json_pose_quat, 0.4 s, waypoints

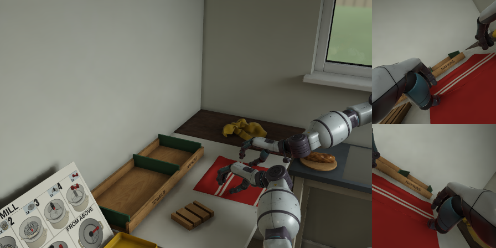R 886 -251 881, 56 -2 -83, 83 -2 56, 32, tips 22 32 153, 30 84 154, 6 84 154. L 876 -3 881, 56 -7 -83, -82 10 -56, 32, tips 21 -31 153, 30 -84 155, 6 -84 154. Base. Camera 342 1371 1803, 43 -81 -41, -88 -48 1
{"right": {"position": [0.886, -0.251, 0.881], "rotation": [0.210, 0.685, 0.667, 0.204], "gripper": 0.032, "thumb": [0.022, 0.032, 0.153], "index": [0.030, 0.084, 0.154], "middle": [0.006, 0.084, 0.154]}, "left": {"position": [0.876, -0.003, 0.881], "rotation": [0.196, -0.635, 0.714, -0.220], "gripper": 0.032, "thumb": [0.021, -0.031, 0.153], "index": [0.030, -0.084, 0.155], "middle": [0.006, -0.084, 0.154]}, "base": [0.000, 0.000, 0.000]}

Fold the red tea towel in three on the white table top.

{"right": {"position": [0.779, -0.259, 0.880], "thumb": [0.022, 0.031, 0.153]}, "left": {"position": [0.763, -0.012, 0.880], "thumb": [0.021, -0.032, 0.153], "middle": [0.006, -0.085, 0.154]}}
